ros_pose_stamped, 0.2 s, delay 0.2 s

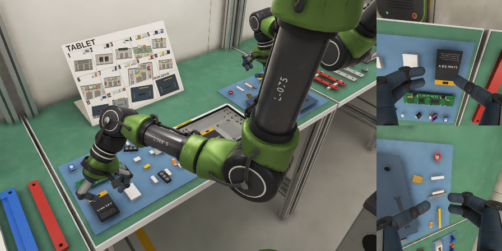R 600 -329 94, 39 -6 -92, 92 8 39, 29, tips 0 -24 129, 12 23 130, -12 23 130. L 412 412 45, 0 -1 -100, 0 100 -1, 48, tips 0 33 130, 12 -32 131, -12 -32 131. Base. Camera -127 552 722, 61 -47 -64, -59 -80 2
right_pose: {position: {x: 0.5997, y: -0.3288, z: 0.0938}, orientation: {x: 0.670, y: 0.714, z: 0.115, w: 0.168}}
right_gripper: {position: 0.0290}
right_thumb: {thumb_x: 0.0000, thumb_y: -0.0235, thumb_z: 0.1292}
right_index: {index_x: 0.0115, index_y: 0.0225, index_z: 0.1303}
right_middle: {middle_x: -0.0115, middle_y: 0.0225, middle_z: 0.1303}
left_pose: {position: {x: 0.4119, y: 0.4118, z: 0.0448}, orientation: {x: 0.002, y: -1.000, z: 0.005, w: 0.000}}
left_gripper: {position: 0.0480}
left_thumb: {thumb_x: 0.0000, thumb_y: 0.0331, thumb_z: 0.1301}
left_index: {index_x: 0.0115, index_y: -0.0321, index_z: 0.1310}
left_middle: {middle_x: -0.0115, middle_y: -0.0321, middle_z: 0.1310}
base: {forward: 0.0000, left: 0.0000, turn_left: 0.000}

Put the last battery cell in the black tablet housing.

right_pose: {position: {x: 0.5996, y: -0.3288, z: 0.0937}, orientation: {x: 0.670, y: 0.714, z: 0.114, w: 0.168}}
right_gripper: {position: 0.0293}
right_thumb: {thumb_x: 0.0000, thumb_y: -0.0238, thumb_z: 0.1293}
right_index: {index_x: 0.0115, index_y: 0.0226, index_z: 0.1302}
right_middle: {middle_x: -0.0115, middle_y: 0.0226, middle_z: 0.1302}
left_pose: {position: {x: 0.4108, y: 0.4296, z: 0.0349}, orientation: {x: 0.002, y: -1.000, z: 0.000, w: 0.000}}
left_gripper: {position: 0.0481}
left_thumb: {thumb_x: 0.0000, thumb_y: 0.0330, thumb_z: 0.1301}
left_index: {index_x: 0.0115, index_y: -0.0322, index_z: 0.1310}
left_middle: {middle_x: -0.0115, middle_y: -0.0322, middle_z: 0.1310}
base: {forward: 0.0000, left: -0.0001, turn_left: 0.000}
